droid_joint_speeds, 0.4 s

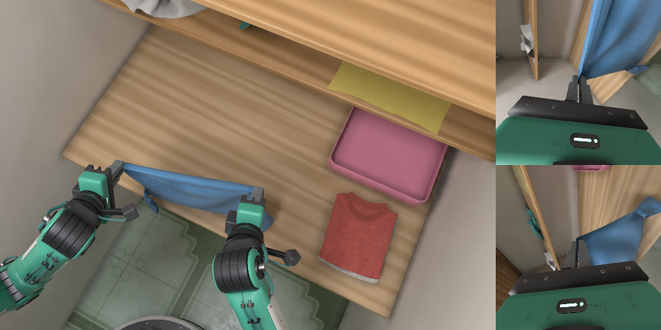R joints 23 26 -23 129 15 -84 -64, 602 -185 383, 82 16 -55, -54 -11 -84, 3. L joints 22 6 -36 131 -23 -104 -55, 547 118 384, 82 15 -56, -55 -10 -83, 5. Torso joints 822. Base. Camera 348 -290 1265, 33 16 -93, 38 -93 -2

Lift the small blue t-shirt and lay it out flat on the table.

[-0.01, 0.12, 0.16, 0.13, 0.14, 0.17, -0.06, 1.00, 0.05, -0.20, -0.16, 0.06, -0.42, -0.06, -0.09, 0.94, 0.001, 0.000, 0.000, 0.000]
